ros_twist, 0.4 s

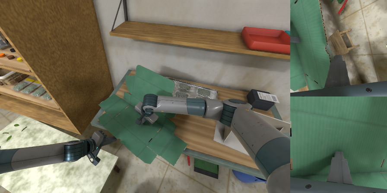R 578 18 848, 23 17 -96, 61 74 27, 0. L 482 183 813, 54 -45 -71, -55 45 -70, 0. Base. Head 0 46. Camera 134 1 1539, 69 0 -72, 0 -100 0

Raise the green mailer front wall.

right_twist: {linear: {x: 0.000, y: 0.002, z: -0.008}, angular: {x: 0.00, y: 0.00, z: 0.00}}
right_gripper: {position: 0.000}
left_twist: {linear: {x: 0.003, y: -0.004, z: 0.021}, angular: {x: 0.00, y: 0.00, z: 0.00}}
left_gripper: {position: 0.000}
cmd_vel: {linear: {x: 0.000, y: 0.000}, angular: {z: 0.000}}
head: {pan: 0.00, tilt: 0.00}
